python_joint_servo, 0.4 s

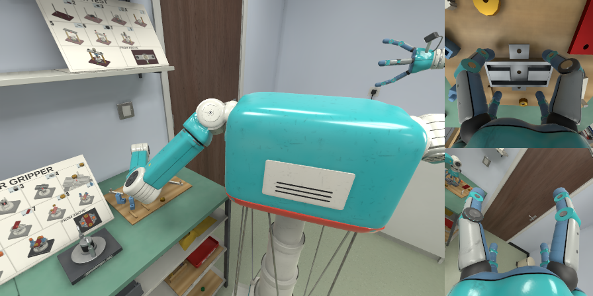R joints 43 56 20 120 -64 74 -90, 364 -235 620, 31 94 -14, 94 -33 -8, 126, tips 0 -73 123, 72 0 123, 0 72 123, -72 0 123. L joints -35 36 41 98 -131 91 -9, 81 656 38, -1 0 -100, 89 46 -1, 98, tips 0 55 123, 56 0 123, 0 -57 123, -56 0 123. Torso joints 589. Base. Camera -559 65 668, 85 28 -45, 31 -95 1
right.servo_j([0.754, 0.975, 0.353, 2.091, -1.119, 1.288, -1.571])
right.gripper.move(0.126)
right.move_thumb(0.000, -0.073, 0.123)
right.move_index(0.072, 0.000, 0.123)
right.move_middle(0.000, 0.072, 0.123)
right.move_ring(-0.072, 0.000, 0.123)
left.servo_j([-0.605, 0.625, 0.709, 1.703, -2.287, 1.593, -0.155])
left.gripper.move(0.098)
left.move_thumb(0.000, 0.055, 0.123)
left.move_index(0.056, 0.000, 0.123)
left.move_middle(0.000, -0.057, 0.123)
left.move_ring(-0.056, 0.000, 0.123)
torso.move(0.589)
base.move(0.000, 0.000, 0.000)

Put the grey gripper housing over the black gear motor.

left.servo_j([-0.594, 0.615, 0.689, 1.673, -2.302, 1.560, -0.167])
left.gripper.move(0.087)
left.move_thumb(0.000, 0.051, 0.123)
left.move_index(0.047, 0.000, 0.123)
left.move_middle(0.000, -0.049, 0.123)
left.move_ring(-0.047, 0.000, 0.123)
